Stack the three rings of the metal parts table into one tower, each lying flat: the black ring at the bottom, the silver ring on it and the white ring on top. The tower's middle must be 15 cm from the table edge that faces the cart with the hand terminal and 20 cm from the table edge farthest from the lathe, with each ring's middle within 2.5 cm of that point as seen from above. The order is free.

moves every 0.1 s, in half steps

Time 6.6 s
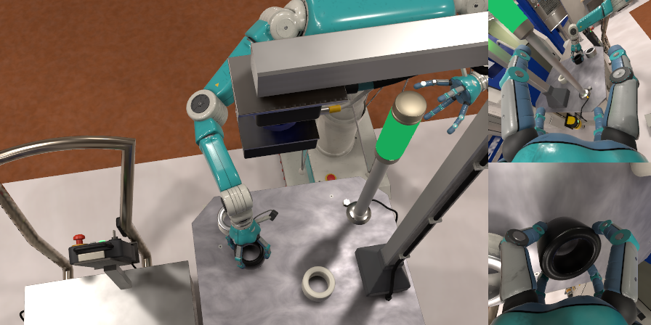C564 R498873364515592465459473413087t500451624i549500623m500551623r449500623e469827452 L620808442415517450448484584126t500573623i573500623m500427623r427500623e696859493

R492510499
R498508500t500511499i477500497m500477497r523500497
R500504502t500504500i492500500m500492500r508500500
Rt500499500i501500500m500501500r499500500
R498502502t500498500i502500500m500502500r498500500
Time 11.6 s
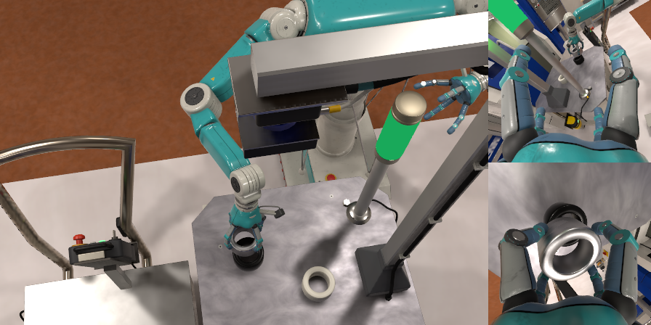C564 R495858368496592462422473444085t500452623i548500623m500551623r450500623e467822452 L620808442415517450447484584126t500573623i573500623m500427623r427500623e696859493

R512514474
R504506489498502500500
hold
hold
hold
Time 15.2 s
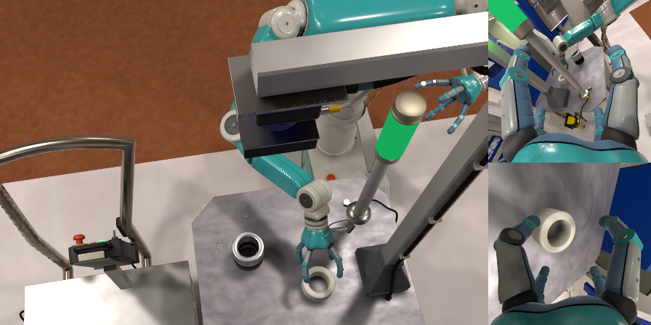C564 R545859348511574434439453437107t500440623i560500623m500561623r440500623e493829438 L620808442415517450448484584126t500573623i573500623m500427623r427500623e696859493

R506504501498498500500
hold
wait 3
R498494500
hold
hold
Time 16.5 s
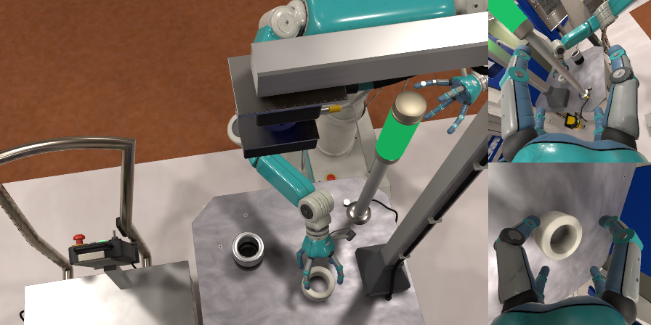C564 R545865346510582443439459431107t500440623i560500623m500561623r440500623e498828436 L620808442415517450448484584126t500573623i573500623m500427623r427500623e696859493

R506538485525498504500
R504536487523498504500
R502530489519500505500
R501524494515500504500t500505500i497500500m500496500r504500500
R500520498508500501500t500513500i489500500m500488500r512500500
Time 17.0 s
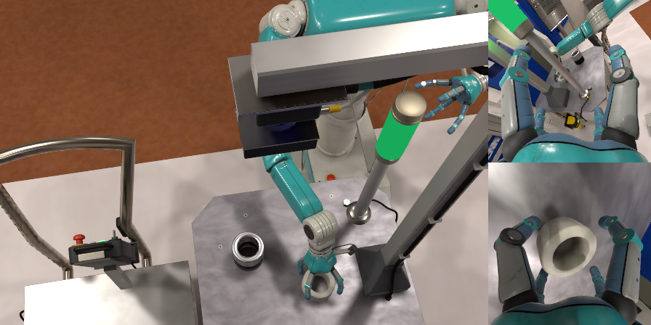C564 R546874343507591458441470425102t500443623i558500623m500559623r442500623e513824431 L620808442415517450448484584126t500573623i573500623m500427623r427500623e696859493

R498516502i489500500r512500500
R498508502i489500500m500489500r512500500
Rt500497500i500500499m500499500r501500500
Rt500498500i492500500m500491500r509500500
Rt500505500i483500499m500482499r517500499
R502500502500500500500t500511500i477500498m500476498r524500498
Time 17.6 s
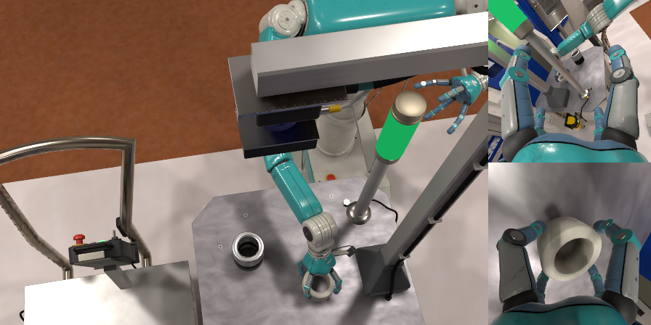C564 R545876343507591459441471425089t500449623i551500623m500552623r450500623e514824431 L620808442415517450448484584126t500573623i573500623m500427623r427500623e696859493

R500496502
R498482502500502500500t500509500
R494464503500506500500i478500498
R483438509498508500500e472490500
R468422515500510500500
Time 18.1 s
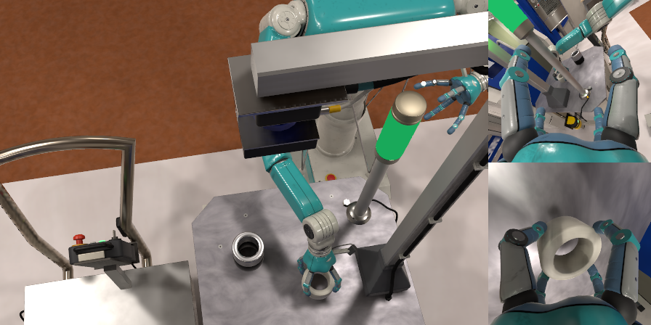C564 R544869343506591459439471427088t500450624i550500623m500551623r450500623e511822431 L620808442415517450448484584126t500573623i573500623m500427623r427500623e696859493

R449422522500512500500
R438428528500514500500
R426440532500514500500
R423446535502512500500
R421454535502512500500
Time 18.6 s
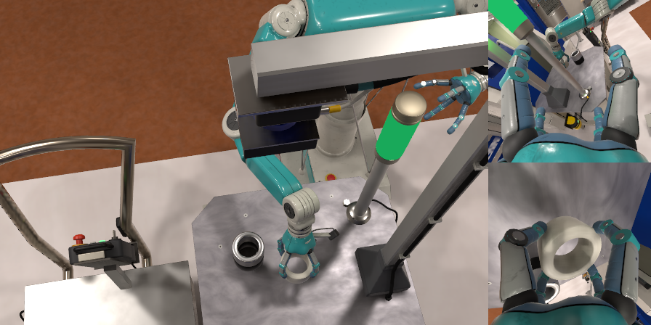C564 R527853351501591459431471434088t500450624i550500623m500551623r450500623e493818435 L620808442415517450448484584126t500573623i573500623m500427623r427500623e696859493

R417460536500512500500
R413470538500514500500
R413476540502514500500e437500536
R421486537502512500500
R430496531500510500500
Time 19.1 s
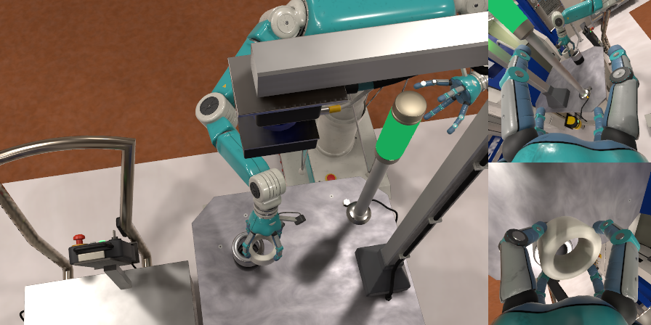C564 R505846361496592460423472442088t500450624i550500623m500551623r450500623e475817444 L620808442415517450448484584126t500573623i573500623m500427623r427500623e696859493

R449508522500508500500
R470514515
R487508506502502500500
R496500503
hold
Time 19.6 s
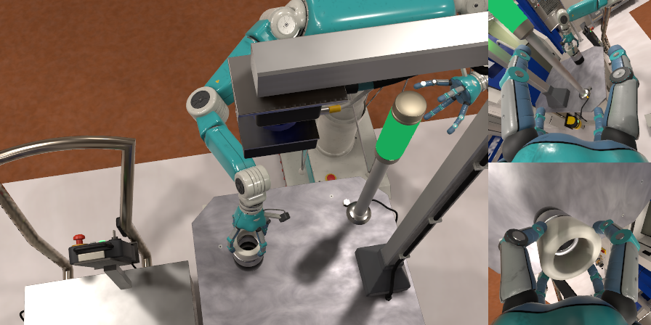C564 R497849364495592461421472445088t500450624i550500623m500551623r450500623e470818448 L620808442415517450448484584126t500573623i573500623m500427623r427500623e696859493

hold
hold
hold
R498504502
R496512503
R498514502
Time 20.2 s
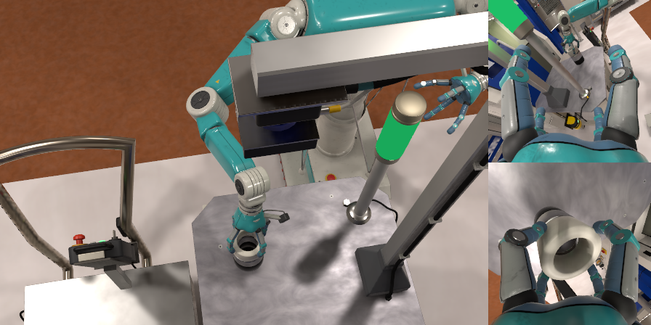C564 R497851364495592461421472445088t500450624i550500623m500551623r450500623e470818448 L620808442415517450448484584126t500573623i573500623m500427623r427500623e696859493

R500510502t500507500i483500499m500484499r517500499
R500504502498500500500t500502500i494500500m500494500r506500500
R498500502t500499500i501500500m500501500r499500500
R498500502t500498500i502500500m500502500r498500500
Rt500497500i503500500m500503500r497500500
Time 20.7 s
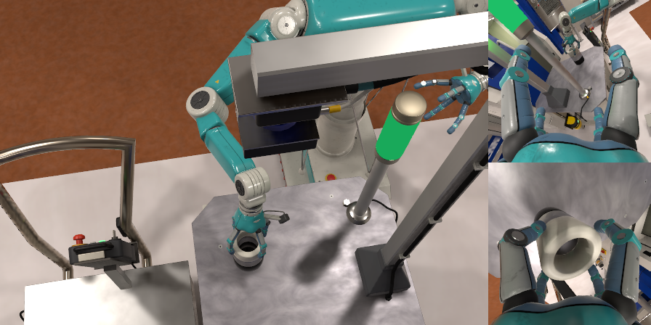C564 R497852364495592460421472446092t500448624i553500623m500554623r448500623e470819449 L620808442415517450448484584126t500573623i573500623m500427623r427500623e696859493

Rt500496500i504500500m500504500r496500500
Rt500492500i507500500m500507500r492500500
Rm500505500
Rt500496499
hold
R500494502
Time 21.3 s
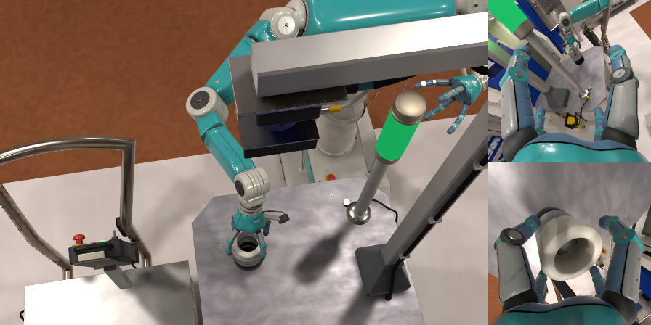C564 R497852364495592460421472446106t500440623i560500623m500560623r440500623e470819449 L620808442415517450448484584126t500573623i573500623m500427623r427500623e696859493

R502476512496500501500
R504456524490500502500
R504440540486500502500
R504432552484500503500
R506430560484500503500e461478535
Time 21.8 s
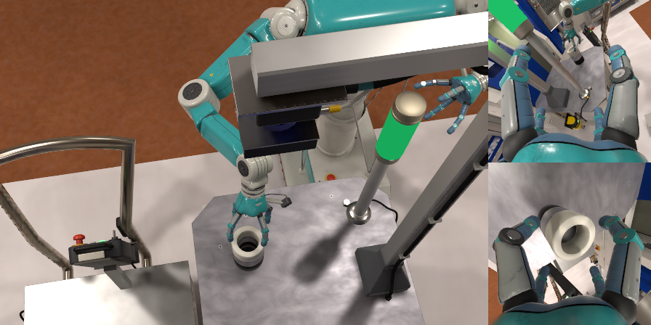C564 R498841372493587452422466448106t500440623i560500623m500560623r440500623e463815454 L620808442415517450448484584126t500573623i573500623m500427623r427500623e696859493

R508432560484500503500e465480534
R507434558484500503500e471478531
R506438552486500500500
R504448540490500500500
R502460524492500501500
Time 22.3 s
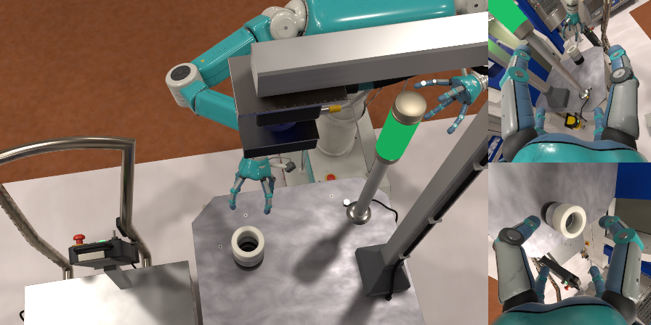C564 R500825385492580441422458453106t500440623i560500623m500560623r440500623e455809462 L620808442415517450448484584126t500573623i573500623m500427623r427500623e696859493

R502478510
hold
hold
hold
hold
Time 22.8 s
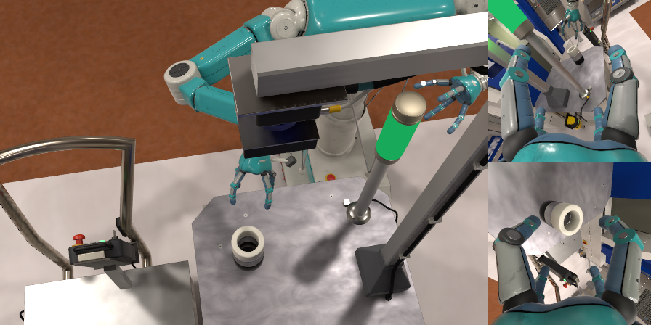C564 R500822386492579439423457454106t500440623i560500623m500560623r440500623e455808462 L620808442415517450448484584126t500573623i573500623m500427623r427500623e696859493

hold
hold
hold
hold
hold
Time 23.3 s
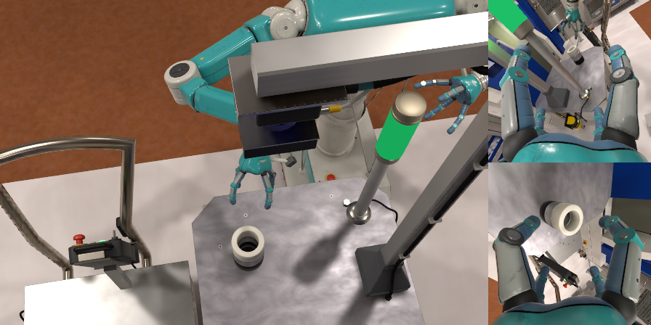C564 R500822386492579439423457454106t500440623i560500623m500560623r440500623e455808462 L620808442415517450448484584126t500573623i573500623m500427623r427500623e696859493

done
